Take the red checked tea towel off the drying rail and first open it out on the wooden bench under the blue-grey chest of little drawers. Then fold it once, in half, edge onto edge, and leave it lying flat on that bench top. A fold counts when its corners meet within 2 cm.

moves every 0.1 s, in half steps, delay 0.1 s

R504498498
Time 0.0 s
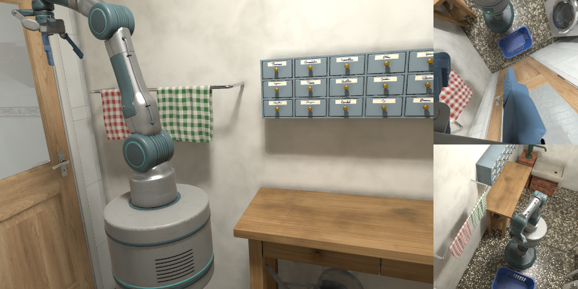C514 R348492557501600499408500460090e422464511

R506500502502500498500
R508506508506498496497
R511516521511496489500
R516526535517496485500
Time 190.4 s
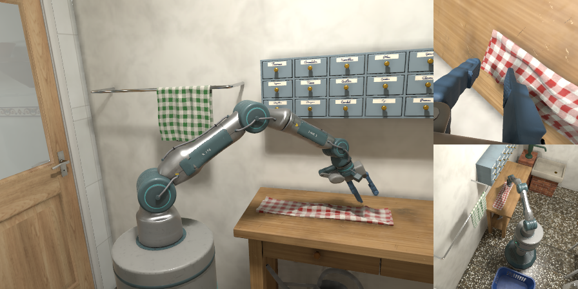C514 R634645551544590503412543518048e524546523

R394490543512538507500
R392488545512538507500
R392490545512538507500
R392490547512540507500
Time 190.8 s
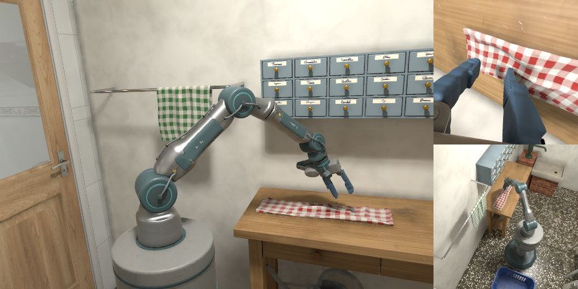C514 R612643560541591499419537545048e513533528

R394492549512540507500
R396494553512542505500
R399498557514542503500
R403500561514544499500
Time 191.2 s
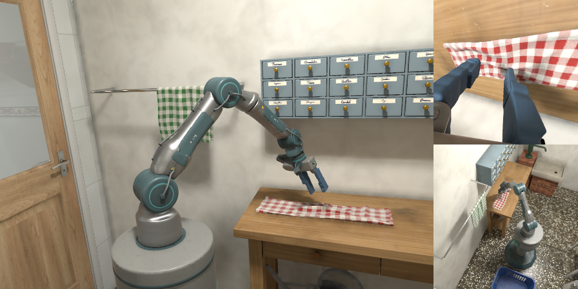C514 R591642570538593496435530570048e502525534

R405502565514546497500
R409506569514548495500
R411508570514548493500
R413510572516548491500
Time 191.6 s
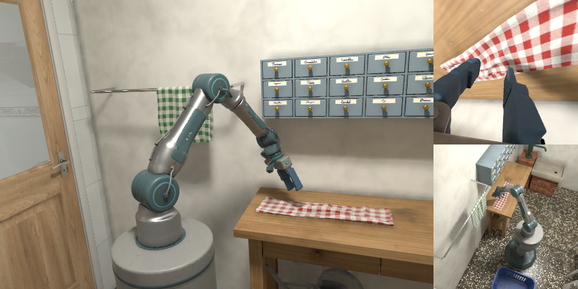C514 R571643585539592492464524590048e492521541

R413510572516550491503
R416512574516550491500
R420516574513550489510
R431524571513546487500
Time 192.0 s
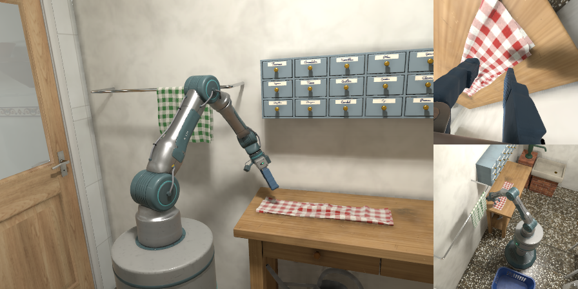C514 R553645601542590486500515599057e484523552

R445528565513542485500
R462524546509532488500
R475514527506520492500
R489504511
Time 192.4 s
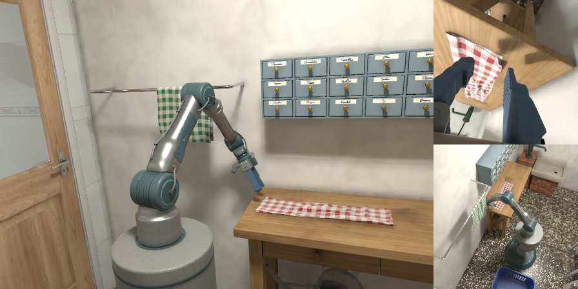C514 R543651613546586480528507596058e479530564

R496500500502502500500
R500498498
hold
hold
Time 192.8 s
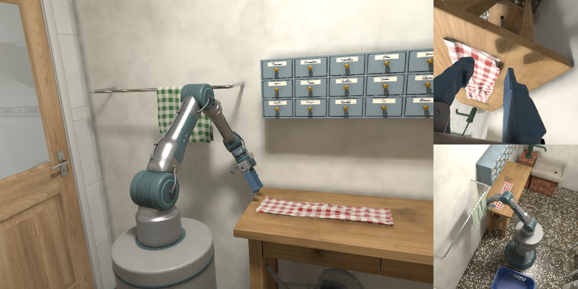C514 R542652614546586480530506595058e478531565

hold
R500496496
R500496494
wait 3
R504500492502500508500
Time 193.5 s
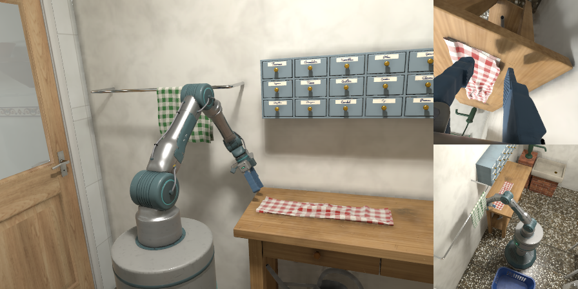C514 R542652613546586480530506595058e478531565

R509504482505502518500
R518510467510506532500
R524516459512508545500
R530520454515508553500
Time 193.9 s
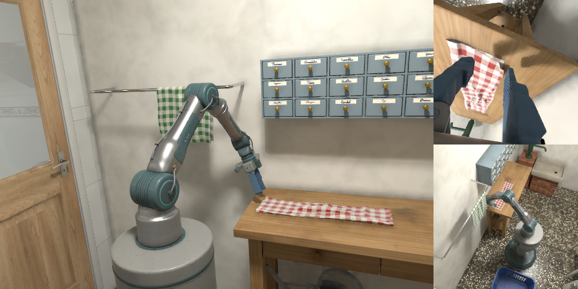C514 R545654609530594483532507595058e482530562

R530522456517506553500
R523524473512504537500
R511526489507502520500
R504526504
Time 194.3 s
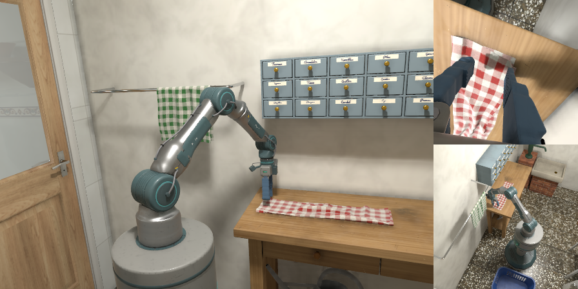C514 R550659602499600491533509594058e497535555

R502524510
R500518510
R496514508
R490504504
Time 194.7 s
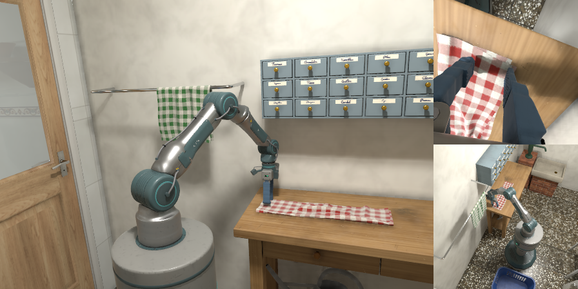C514 R551664605497600491533509594058e500539557

R486502503
R486502503
R490502500
hold
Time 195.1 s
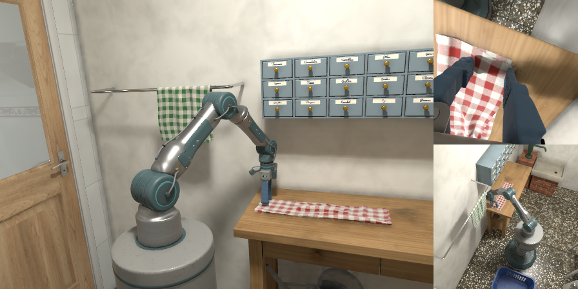C514 R549664606498600492533509594058e499539558

R496500498
R496490498
R496476500
R494464506500498492500
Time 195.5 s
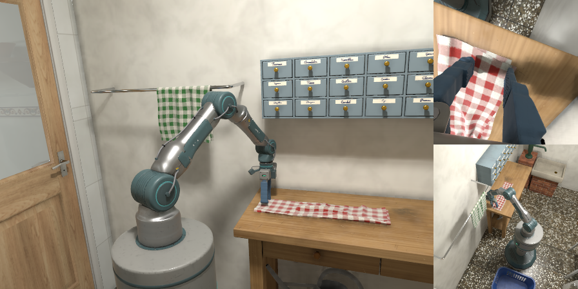C514 R548663606498600491533509594058e498539558

R491458510497498482500
R485462517493496470500
R483466519492494464500
R483470519492492464500
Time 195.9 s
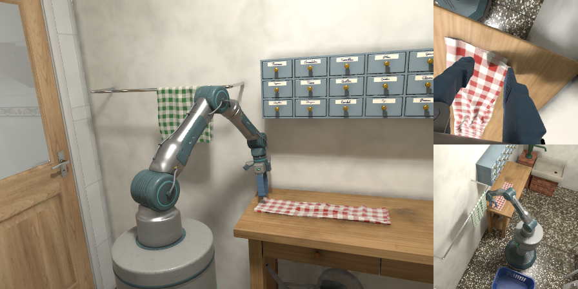C514 R546656609513598488532507594058e492533558

R485474515492494468500
R491480510495496478500
R494488506497498486500
R496492502
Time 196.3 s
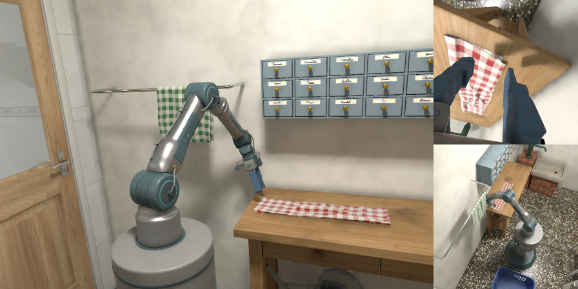C514 R544651612532593485529505595058e483529561

hold
hold
R500498496
hold
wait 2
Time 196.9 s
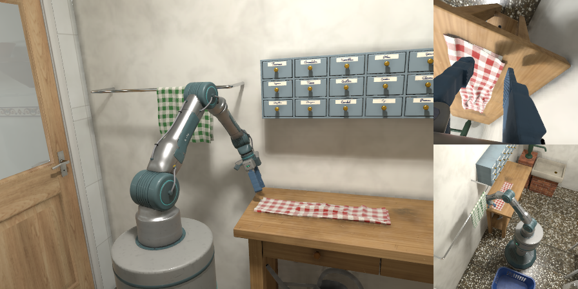C514 R544651613534593485529505595058e482529561

R498498496
hold
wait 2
R502502494502502506500
R506508490505504516500
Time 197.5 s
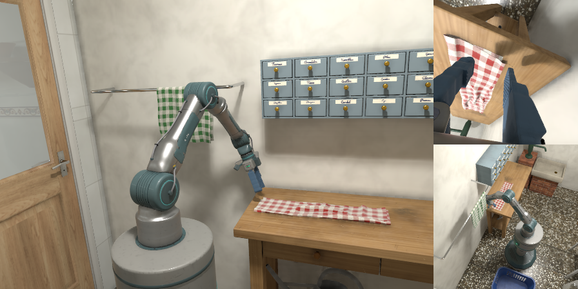C514 R543651613534593485529505595058e482529561

R511520483508508532500
R515530479510512546500
R513534481510512544500
R509534486510508534500
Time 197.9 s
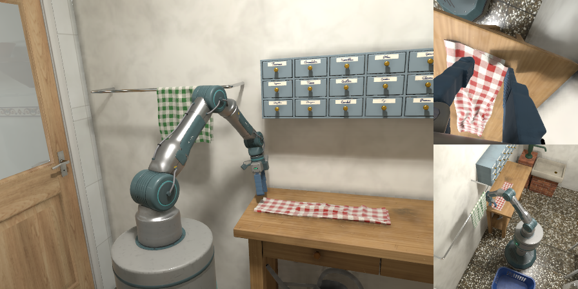C514 R546657610509599489535508593058e490533559

R502532492505504518500
R498528494502502508500
R492520498
R490510500
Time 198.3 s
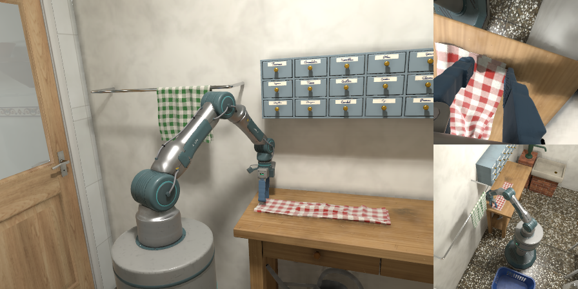C514 R546664609496600492537509593058e497539559

R486502503
R484500501
R486500501
R490500498
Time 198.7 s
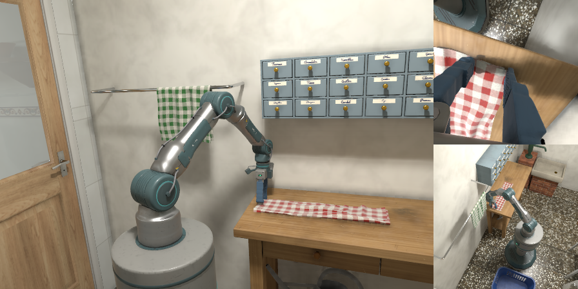C514 R544664609497600492537509593058e497539560

hold
R498498498
R498488498
R496474500500500498500
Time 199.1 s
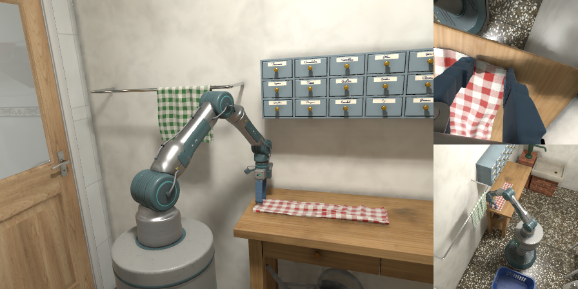C514 R543664610497600492536509593058e496539560

R496462502498498490500
R494458506495494480500
R493462510495492472500
R493468510492492466500
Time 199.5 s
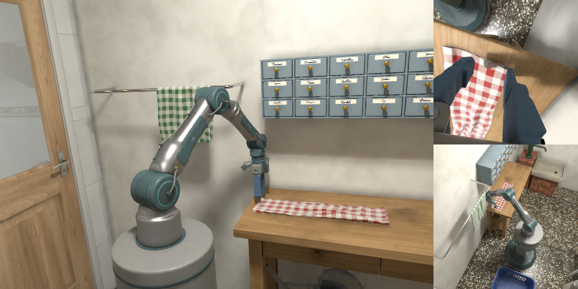C514 R542657611507599490535507594058e492534559

R494472510492492464500
R494474508492492468500
R496480504495494476500
R498486502497496486500
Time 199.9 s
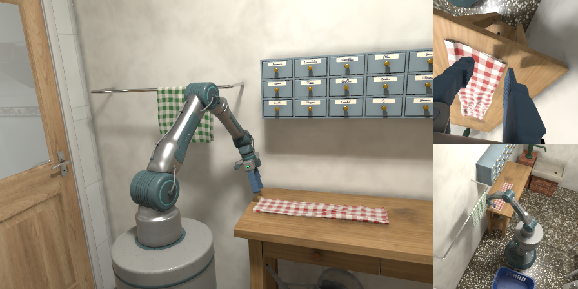C514 R541652613530594486530505595058e483530561

R498492500498498494500
R498494500
hold
hold
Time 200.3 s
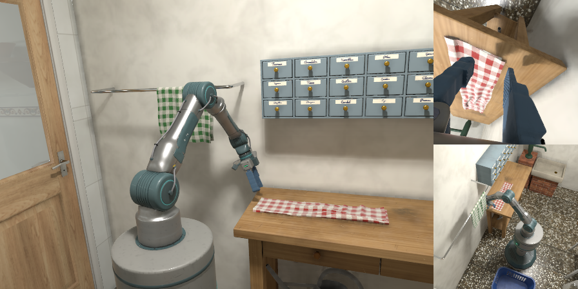C514 R541651614534593485529505595058e480529562

R503492484500496500504
R510484467498492500511
R519472443498484502500
R528464425496478504509
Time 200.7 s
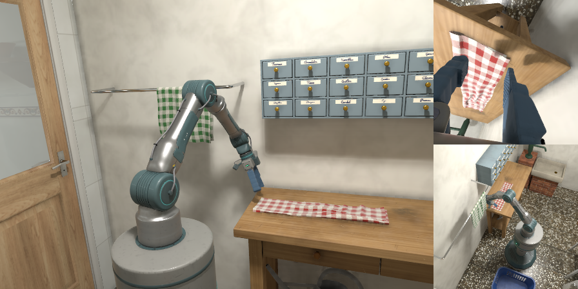C514 R543649610535593485525506597069e481527560

R536456408496474504500
R541454404494472504505
R547456406494472504500
R556462409494472504500
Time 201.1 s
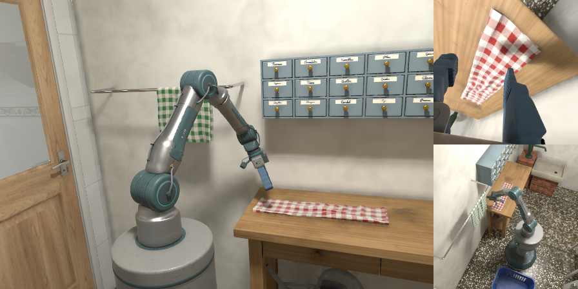C514 R551641591534594490505509599081e481518546

R564466411494472502500
R570468414494474500504
R576470416494474500500
R578472416494474500500
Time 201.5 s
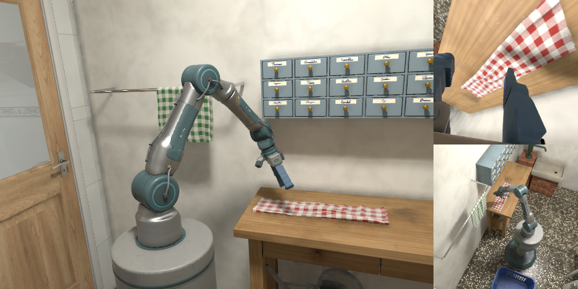C514 R565634573534594494485512598085e484513534

R578470416494472500500
R576470418494472498504
R572472422494474498500
R565476429494478498500
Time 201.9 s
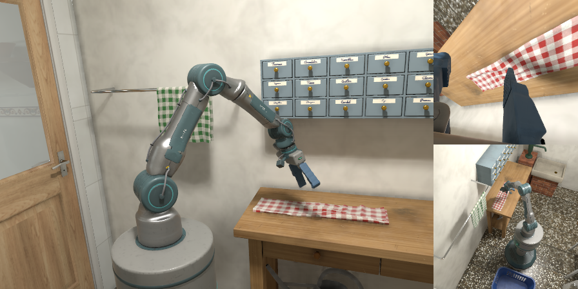C514 R582629556534594497465515593089e489513524

R547482448496484500500
R528488467498490500500
R513494485
R504496494498498498500
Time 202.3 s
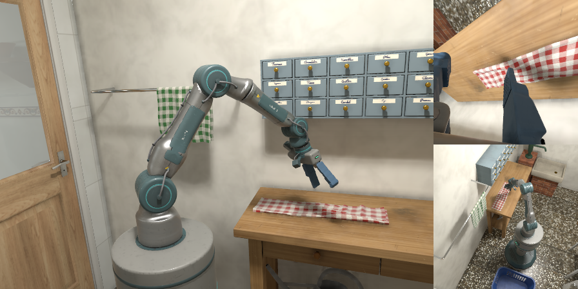C514 R591626547534594499456516588089e493514519

hold
hold
hold
hold
R496496502
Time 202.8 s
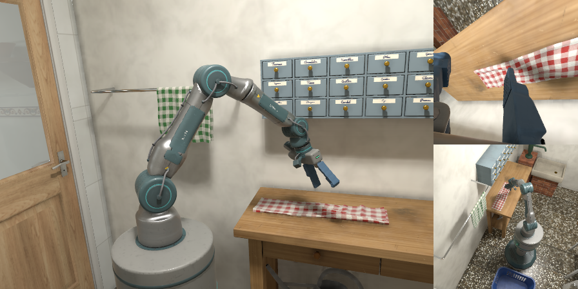C514 R591626547534594499455518588089e494514519

hold
hold
R498498500
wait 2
R508506500500494504500
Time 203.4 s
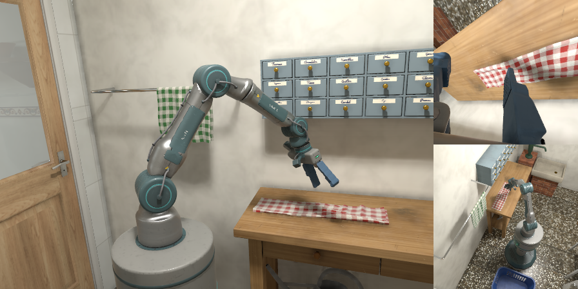C514 R591625547534594499455518588089e493514519

R518518499500488508500
R538538498499476516500
R554552499499464522495
R568566501499456528500
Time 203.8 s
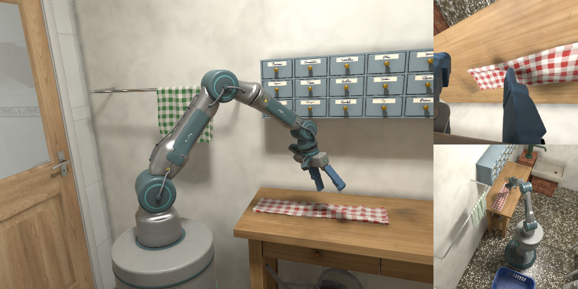C514 R597631547526597502443514581089e500518519

R574572500499452530492
R570570501499452528500
R564562501499456526500
R552552499499464520500
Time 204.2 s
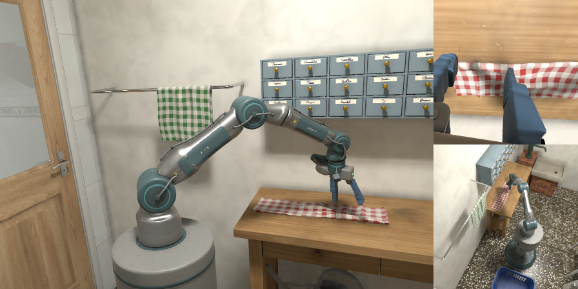C514 R612646548502600507418498557081e522542521

R540544500499472514500
R530536499501478512500
R524534497500482510500
R512538493
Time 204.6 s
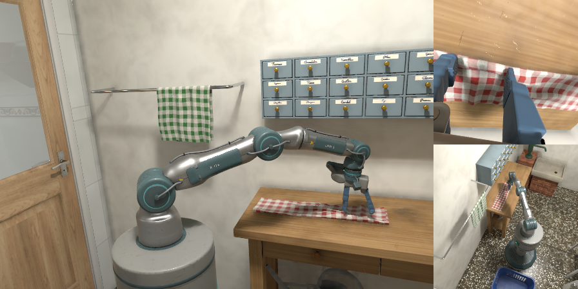C514 R621656548489599506409487539081e536570522

R500536494
R494524492500500498500
R492520490
R494512492
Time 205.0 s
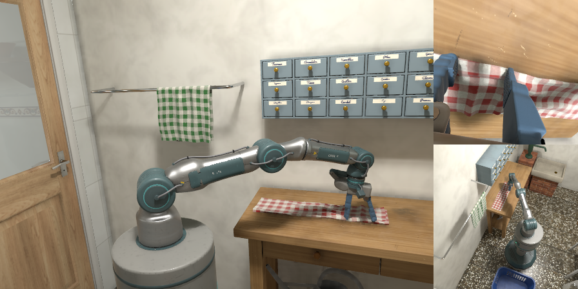C514 R622663547487599505408486536081e539581522

R496506496
hold
R496496498
R496478498
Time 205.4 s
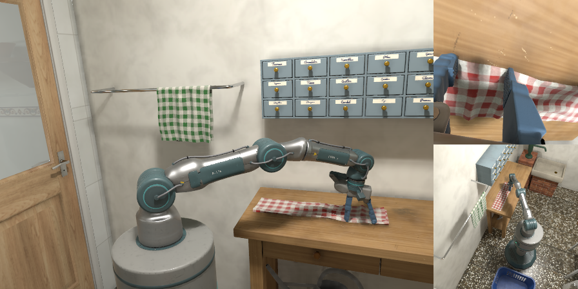C514 R622664546488599505408486536081e539581521

R490458502
R467454520
R442468535
R444494533
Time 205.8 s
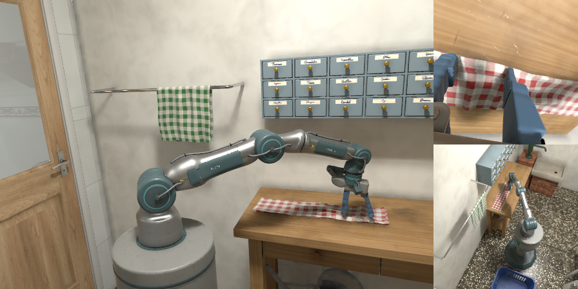C514 R618658548488599505408487536081e537573522

R465518518
R484532503
R494530494
R496520492
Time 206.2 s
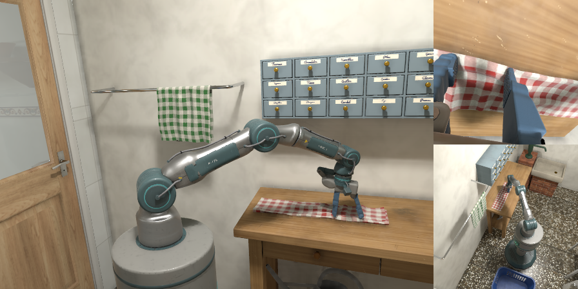C514 R611662552488599505408487536081e533563524

R496510494
R496504498500500500500
R496498500
R498484500
